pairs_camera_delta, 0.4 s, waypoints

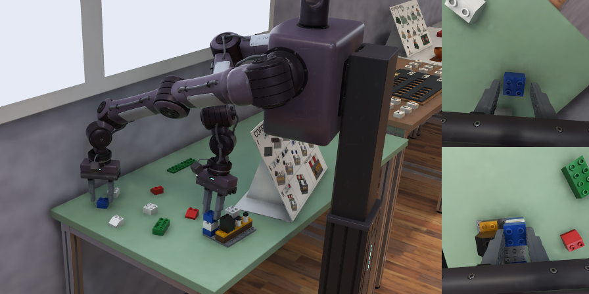R -26 185 1686, -15 95 27, -75 -29 59, 31. L -364 155 1834, -4 92 40, -100 -6 5, 45. Base. Camera 917, 4 -92 -40

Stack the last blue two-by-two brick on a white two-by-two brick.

R: position x=-1 y=+5 z=+3 rotation rx=-0.2 ry=+0.7 rz=+0.3 grip=-30 | L: position x=+0 y=+7 z=+4 rotation rx=+0.0 ry=+0.0 rz=+0.1 grip=-40 | base forward=+0 left=+0 turn_left=+0.0
